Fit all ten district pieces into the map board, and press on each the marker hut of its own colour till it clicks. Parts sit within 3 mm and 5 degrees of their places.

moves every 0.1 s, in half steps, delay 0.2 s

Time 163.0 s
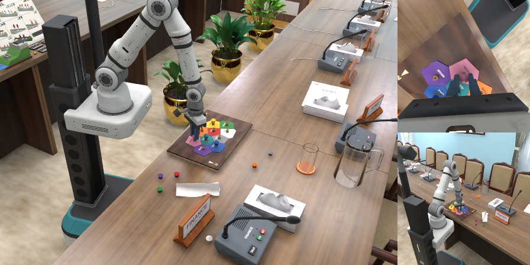C537 R504768602500600500446500584021e471623610

R500494500
hold
hold
hold
hold
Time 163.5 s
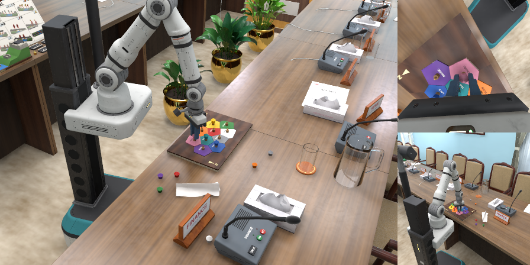C537 R504767602500600500446500584021e470623610

hold
R500502500
hold
R500504500
R498502499498500499515
R498502499
R500500500500500500500
hold
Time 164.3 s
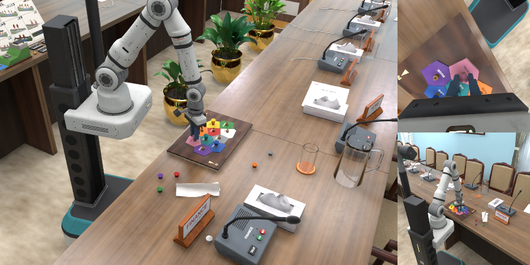C537 R504768602500600500446500584028e471623610

R500500500
hold
hold
hold
R500482500
R504466500
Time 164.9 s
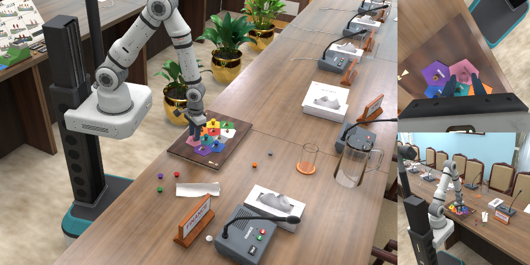C537 R504768602500600500446500584036e471623610

R522456488
R546460474
R574474457
R591486449
R600496442
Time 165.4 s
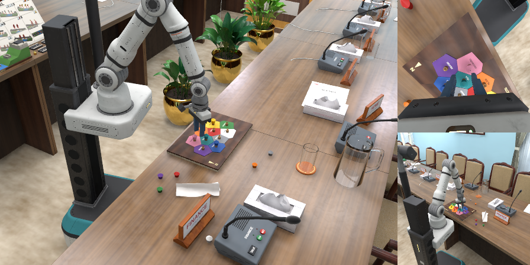C537 R515759595500600500446500584036e467621610

R602500443
R603500441
R603500441
R602500443
R602502443
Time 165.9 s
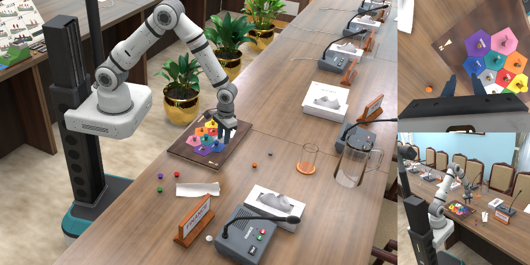C537 R539758582499600500446500584036e480632602

R597506445
R591512449
R574524457
R556536469
R532540481
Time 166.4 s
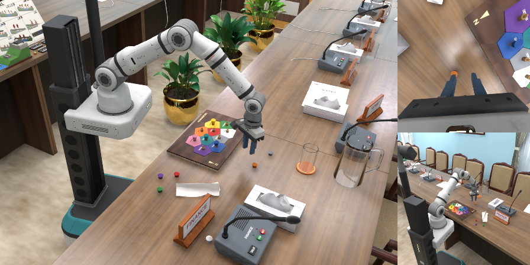C537 R564761568499600500446500584036e492650595

R515538491
R503528497
R500516500
R499508502
hold
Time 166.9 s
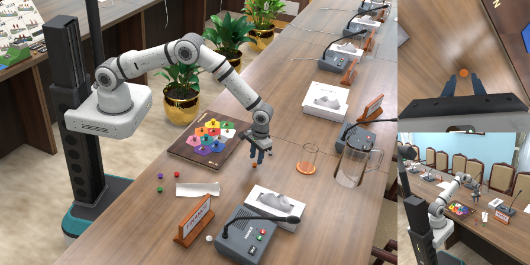C537 R568769566499600500446500584036e497658593

hold
hold
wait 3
R498504499
R498510499
R498518499
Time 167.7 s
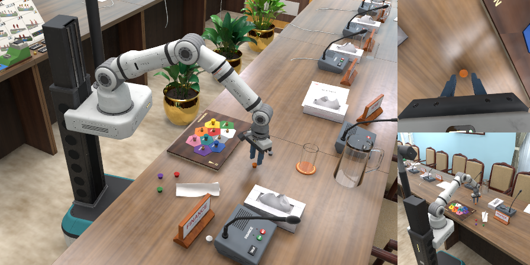C537 R568770566500600500446500584036e497659593

R498520499
R498522499
R498520499
R500514500
R500506500
